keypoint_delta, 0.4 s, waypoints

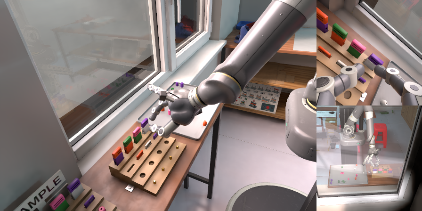R -48 441 556, -72 63 29, 2 -41 91, 17, tips 0 -21 176, 30 125 157, 0 19 178, -30 124 157. Camera 552, -5 56 83, 100 8 0

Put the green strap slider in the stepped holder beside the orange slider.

R508478581537536483504522478t500500500i500500500m500499500r500500500
